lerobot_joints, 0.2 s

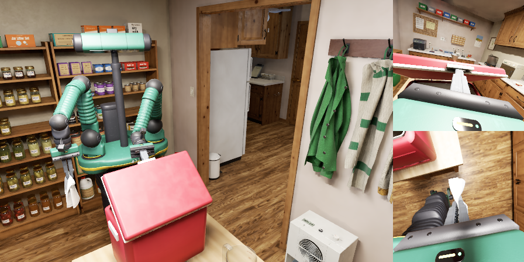R joints 44 -2 11 119 0 62 -33, 328 -370 335, 0 0 -100, 0 -100 0, 5. L joints -11 23 33 126 -149 61 152, 576 -87 423, 97 -25 -7, -25 -97 0, 0. Torso joints 799. Base. Camera 1546 -490 944, -77 53 -34, 57 82 -1
{"right_j1.pos": 43.5, "right_j2.pos": -1.6, "right_j3.pos": 10.7, "right_j4.pos": 119.3, "right_j5.pos": 0.3, "right_j6.pos": 62.2, "right_j7.pos": -32.9, "right_grip.pos": 5, "left_j1.pos": -10.8, "left_j2.pos": 22.9, "left_j3.pos": 32.6, "left_j4.pos": 125.9, "left_j5.pos": -148.6, "left_j6.pos": 60.9, "left_j7.pos": 152.0, "left_grip.pos": 0, "t1.pos": 798.6, "forward.pos": 0.0, "left.pos": 0.0, "turn_left.pos": 0.0}

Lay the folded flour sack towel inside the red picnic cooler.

{"right_j1.pos": 43.5, "right_j2.pos": -1.3, "right_j3.pos": 10.8, "right_j4.pos": 119.1, "right_j5.pos": 0.2, "right_j6.pos": 62.2, "right_j7.pos": -32.8, "right_grip.pos": 4, "left_j1.pos": -9.6, "left_j2.pos": 22.2, "left_j3.pos": 32.1, "left_j4.pos": 121.9, "left_j5.pos": -148.6, "left_j6.pos": 56.4, "left_j7.pos": 150.3, "left_grip.pos": 0, "t1.pos": 798.6, "forward.pos": 0.2, "left.pos": 0.2, "turn_left.pos": 0.0}
